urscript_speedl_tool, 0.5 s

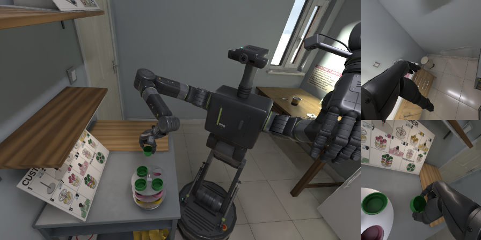R -111 596 598, 0 100 0, -87 0 48, 29, tips 15 16 125, 15 74 126, 7 45 63, -10 42 56, -22 42 51. L 316 204 273, 0 100 0, 56 0 83, 96, tips 15 12 123, 21 -106 124, 4 -106 125, -13 -107 122, -28 -104 102. Base. Camera 783, 5 56 83, 100 -9 0

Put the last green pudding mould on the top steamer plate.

speedl(in_tool([0.102, -0.173, -0.022, -0.01, 0.00, -0.03]), a=5) # right
rq_move(219) # right
set_thumb([0.000, 0.000, 0.000]) # right
set_index([0.000, 0.000, 0.000]) # right
set_middle([0.000, 0.000, 0.000]) # right
set_ring([0.000, 0.000, 0.000]) # right
set_little([0.000, 0.000, 0.000]) # right
speedl(in_tool([-0.004, 0.000, 0.001, 0.00, 0.00, 0.00]), a=5) # left
rq_move(0) # left
set_thumb([0.000, 0.000, 0.000]) # left
set_index([0.000, 0.000, 0.000]) # left
set_middle([0.000, 0.000, 0.000]) # left
set_ring([0.000, 0.000, 0.000]) # left
set_little([0.000, 0.000, 0.000]) # left
set_base([0.000, 0.000, 0.000])
